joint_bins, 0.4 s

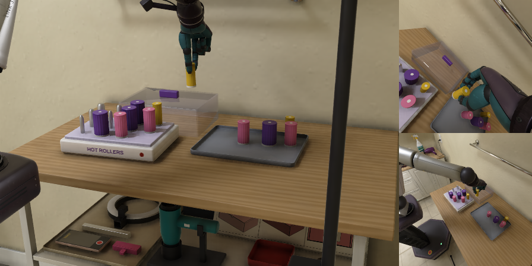R joints 23 31 -23 77 49 57 -73, 569 -281 209, 1 -1 -100, 98 18 0, 18, tips 15 29 124, 24 61 126, 6 62 125, -10 43 56, -22 42 51. Torso joints 595. Base. Camera -653 -699 488, 90 29 -34, 30 -95 -2

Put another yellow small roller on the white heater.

119 103 143 164 122 134 92 8 128 128 128 128 128 128 128 128 128 128 128 128 128 128 128 128 128 128 128
